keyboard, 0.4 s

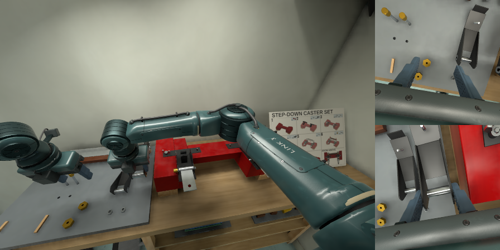R -185 380 313, -5 96 28, 98 0 18, 52. L -364 356 262, -5 95 30, 99 0 17, 66. Base. Head -15 31. Camera 521, 0 52 86, 100 0 0

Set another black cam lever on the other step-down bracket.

R> d66 r87 w16 k4 l1 x10
